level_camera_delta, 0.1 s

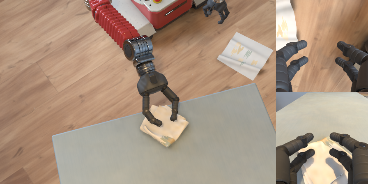R 9 1309 515, 34 31 -89, -93 0 -36, 30, tips 19 -23 147, 18 23 147, -18 23 146, -18 -23 147. L 281 1993 1345, 0 100 0, -81 0 59, 57, tips 18 36 147, 18 -37 147, -18 -37 146, -18 37 146. Camera 2164, -5 91 42, 100 6 0

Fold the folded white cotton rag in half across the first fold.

R500500500499483500501i500500500m500500500r500500500 L500500500500500500501t500501499i500500500m500501500r500499500
